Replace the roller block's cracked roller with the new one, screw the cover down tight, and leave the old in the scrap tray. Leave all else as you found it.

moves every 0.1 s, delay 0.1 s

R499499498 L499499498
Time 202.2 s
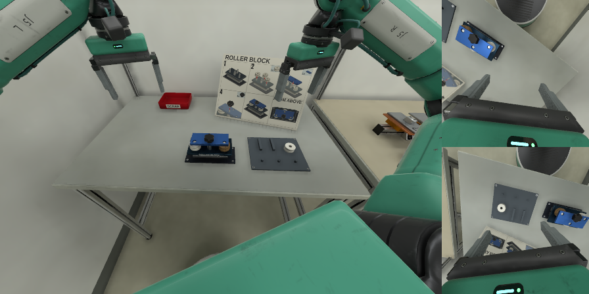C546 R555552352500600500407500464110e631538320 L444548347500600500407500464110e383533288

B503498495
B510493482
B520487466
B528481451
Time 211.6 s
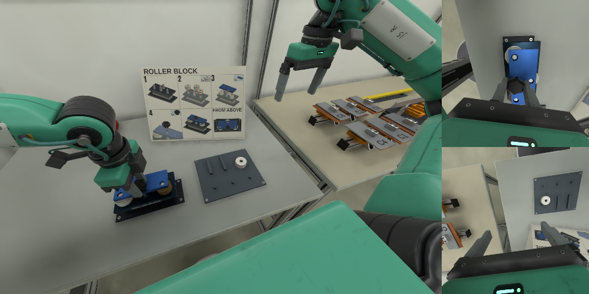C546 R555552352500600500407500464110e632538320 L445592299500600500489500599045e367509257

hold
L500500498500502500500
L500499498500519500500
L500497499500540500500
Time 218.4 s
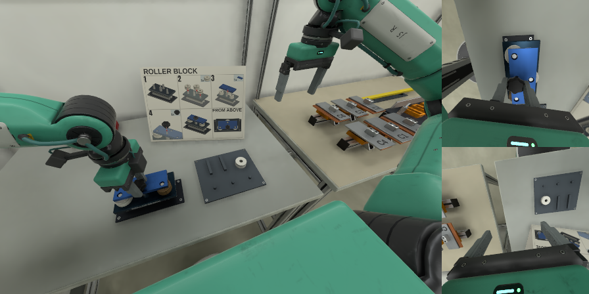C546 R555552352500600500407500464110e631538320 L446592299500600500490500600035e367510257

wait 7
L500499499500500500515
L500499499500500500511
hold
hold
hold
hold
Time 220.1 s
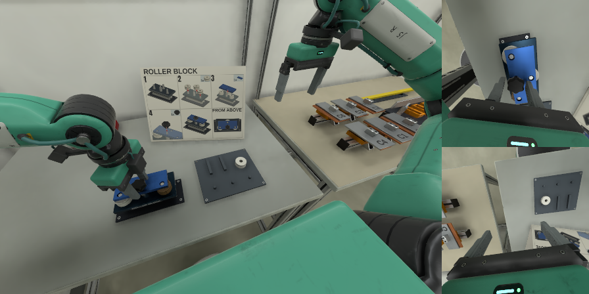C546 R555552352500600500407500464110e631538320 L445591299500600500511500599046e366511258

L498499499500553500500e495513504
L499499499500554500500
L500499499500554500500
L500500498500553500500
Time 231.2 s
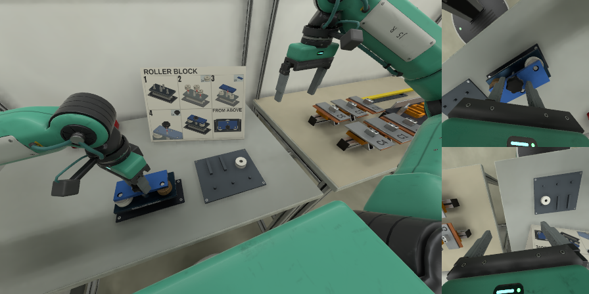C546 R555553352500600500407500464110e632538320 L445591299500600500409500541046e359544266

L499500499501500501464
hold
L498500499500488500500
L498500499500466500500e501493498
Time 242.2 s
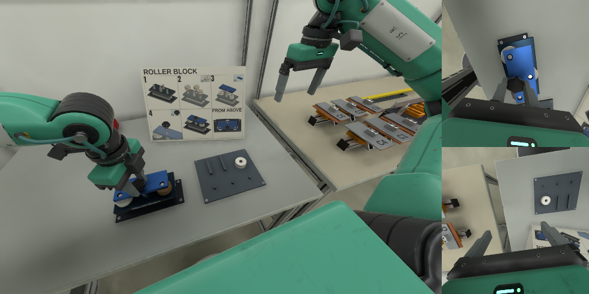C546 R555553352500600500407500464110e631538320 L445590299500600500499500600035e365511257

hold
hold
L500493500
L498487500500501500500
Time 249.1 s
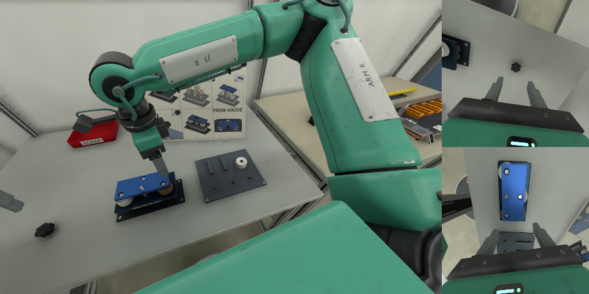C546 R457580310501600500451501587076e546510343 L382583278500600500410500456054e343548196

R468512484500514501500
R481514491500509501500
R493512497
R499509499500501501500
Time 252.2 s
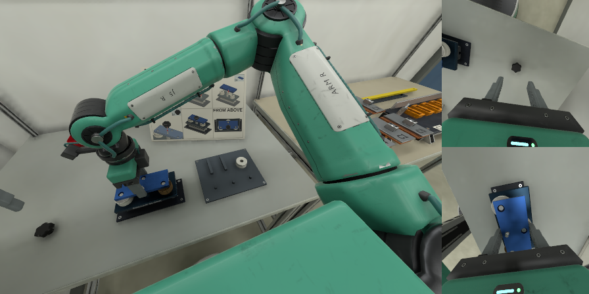C546 R445596304500600500469500595059e526514340 L382582278500600500410500456054e343548196

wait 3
R501494500
R502487500
R503481499
R506478499 L503499499
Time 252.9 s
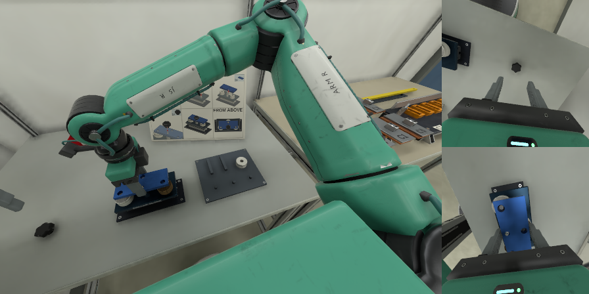C546 R445593304500600500468500595059e527513339 L382582278500600500410500456054e343548196

R515475501 L507499501
R525476504 L514499503
R540484507 L524499507500501500500
R551493508e548494506 L534499511500502500500
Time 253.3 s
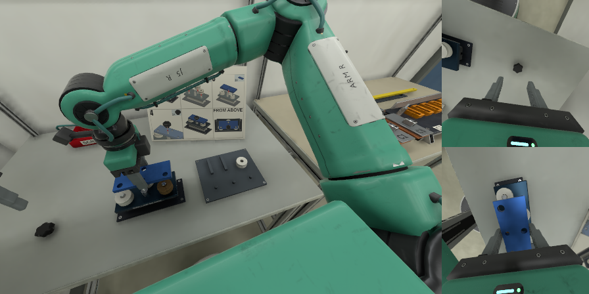C546 R450584305500600500469500595059e535509340 L385583279500600500410500456054e343547198

R555498509 L542499514500503500500
R556499509 L548499515e503479543
R556499509 L551499515500502500500
R555500508 L551498515500503500500
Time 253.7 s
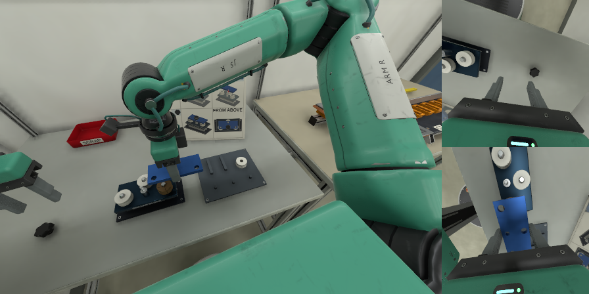C546 R473583309499600500468500595059e558508342 L401583285500600500409500459054e343540214

R555501507e558509496 L551498516
R555500508e560510492 L550497516501502499500
R556498508e562514488 L549498515501503500500
R557498508e565518483 L550499514500503500500
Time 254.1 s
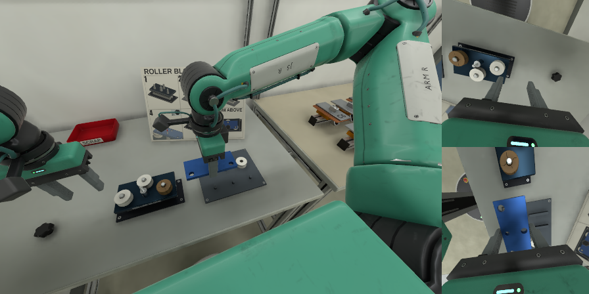C546 R496583312499600500468500595059e583512340 L422582292500600500408500462054e348532236

R556498508e563522479 L550499516500502499500e529484551
R554498509e561525475 L550499517500502499500e532485549
R554498508e559528471 L549500515501502500500e534488546
R553497507e556532467 L545501513501502500500e533492541
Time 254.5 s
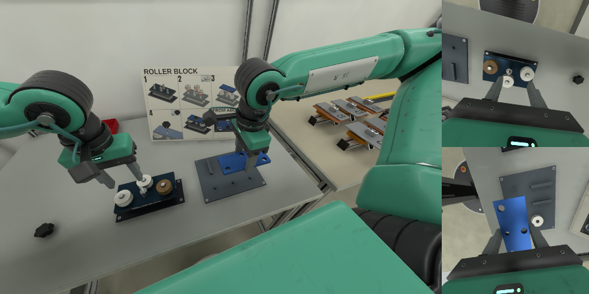C546 R519583316499600500469500595059e611521331 L444582299500600500406500465054e360524259

R553496508e553536463 L532506509500502499500e525498530
R554496509e549539459 L519511504500502499500
R554497509 L508511501
R554499508 L501508499
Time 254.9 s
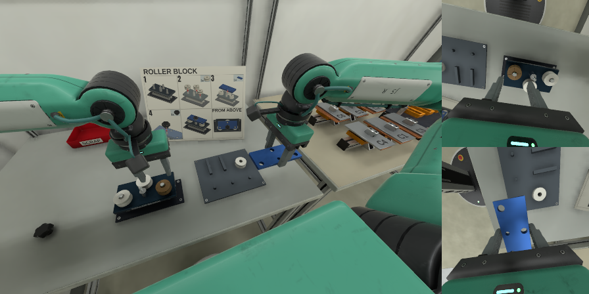C546 R542582320499600500468500595059e635536315 L458585304500600500405500468054e371522272

R553499509 L499504499
R551498509
R540498507
R527499505
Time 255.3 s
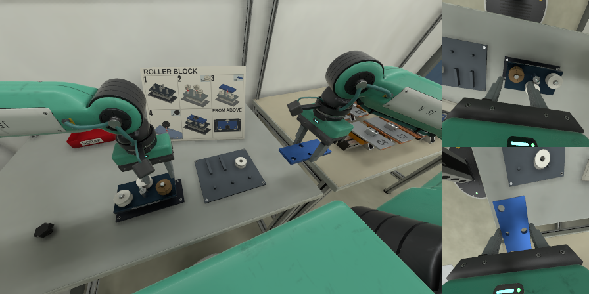C546 R565582324499600500468500595059e649556296 L459587304500600500405500468054e371523274

R516499502
R509499500
hold
hold
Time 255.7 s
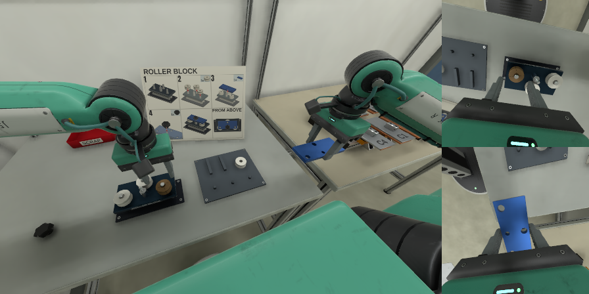C546 R574582326500600500468500595059e652562289 L459587304500600500405500468054e371523273

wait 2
L499500498
R498498498 L498500498
L497500498
R498498498 L498499498
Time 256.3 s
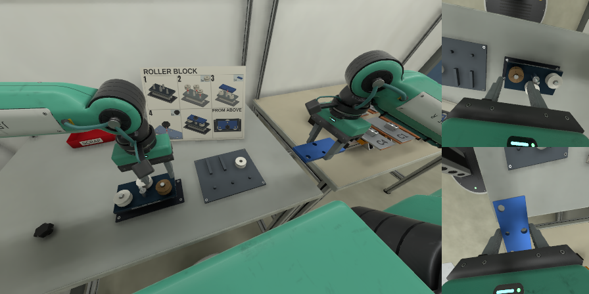C546 R574582326500600500469500595059e652561289 L459587304500600500405500469054e371523273

hold
hold
L500505499
L500511498
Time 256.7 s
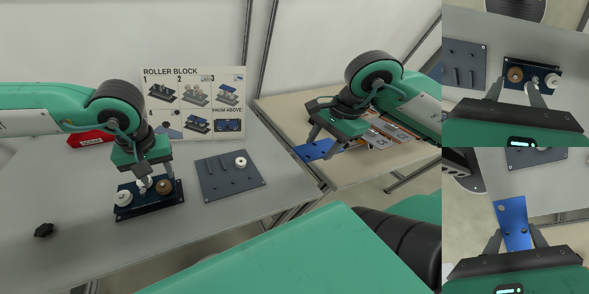C546 R573582326500600500469500595059e651561289 L458587304500600500405500469054e371523273

L500516498
L500518498
L499518499
L499517498
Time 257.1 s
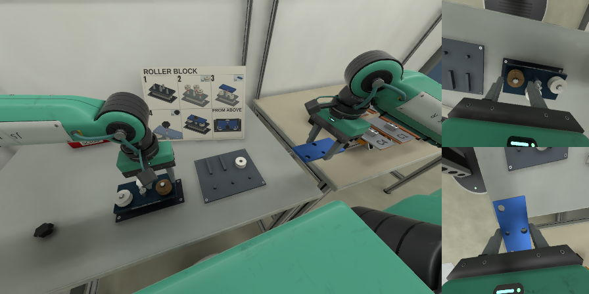C546 R573582326500600500469500595059e651561289 L458593304500600500405500468054e371527275

L500513497
L500509497e502501502
Le502499501
hold
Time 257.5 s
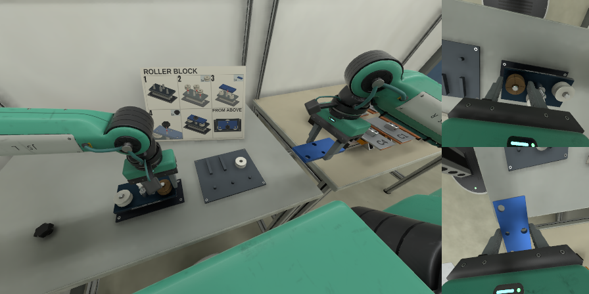C546 R573582326500600500469500595059e652561289 L459600303500600500405500469054e371529276

L499499499500500500460
L499500499500500500460
L500500499500500500460
L500499499500500500490
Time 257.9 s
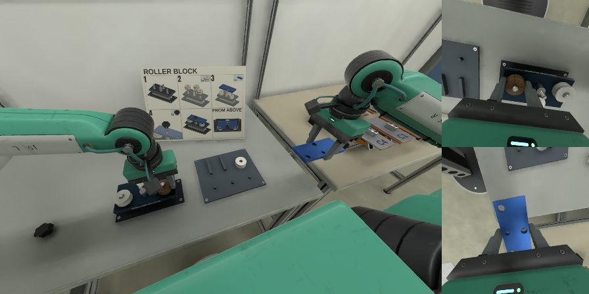C546 R573582326500600500469500595059e652561289 L458600303500600500405500469041e371529276

L500499499500500500490
L500499499501500500490
hold
hold
hold
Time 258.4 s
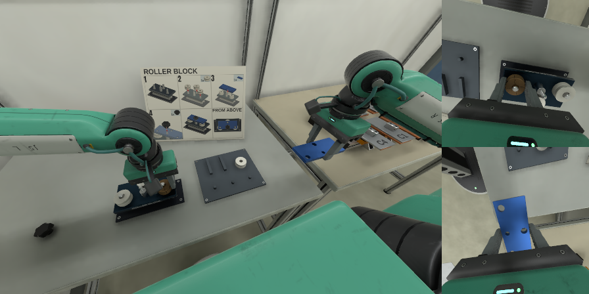C546 R573582326500600500469500595059e652561289 L459600303499600500405500469041e371529276

hold
L500493499
L500486498
L500479498
L499474500
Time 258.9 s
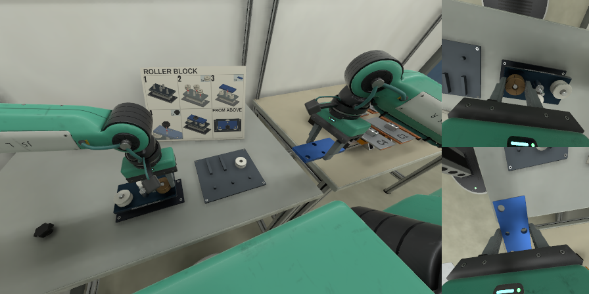C546 R573582326500600500469500595059e652561289 L459596303500600501405500468041e371528276

L494472503500499500500
L486475509500498500500
L472485520499495500500e486499484
L461497529500493500500e483506483
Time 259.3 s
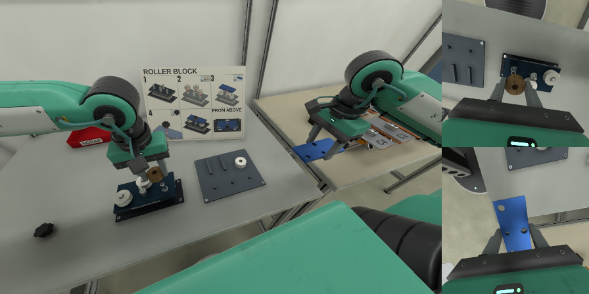C546 R573582326500600500469500595059e651561289 L454586306500600500406500466041e369524272

L457503534500492500500e484511486
L457503534500491500500e487511489
L459502533501491500500e490509491
L459501532501492501500e492508493
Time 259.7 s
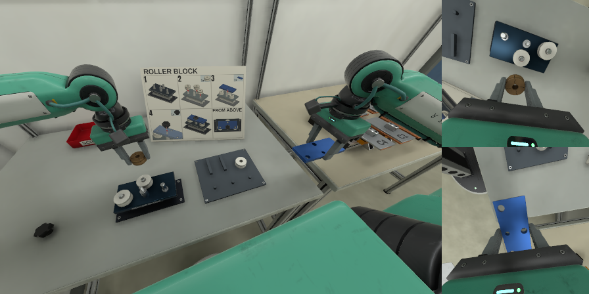C546 R573582326500600500469500595059e652561289 L437587321501600499411500455041e363528265

L458501533501492501500e494507495
L457502533501492500500e496508498
L456502533500491500500e498506500
L456502532500491501500
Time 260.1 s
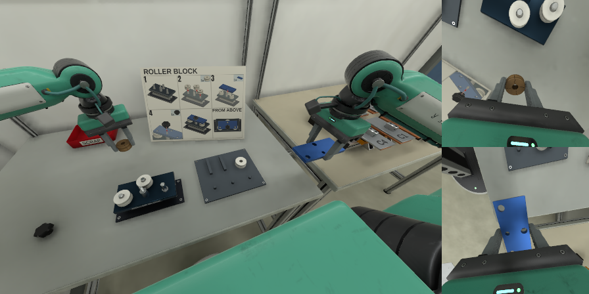C546 R573582326500600500469500595059e652561289 L421587334500600500416500446041e360531263

L456502533501492501500
L456504534501492501500
L457504533501491500500
L458503533501491500500
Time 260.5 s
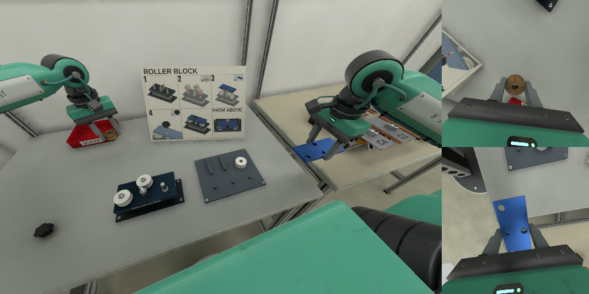C546 R573582326500600500469500595059e652561289 L399589350500600499425500434041e360534265

L458503534501492501500
L458504535501492501500
L460503536501492501500e521505527
L461503536501492501500
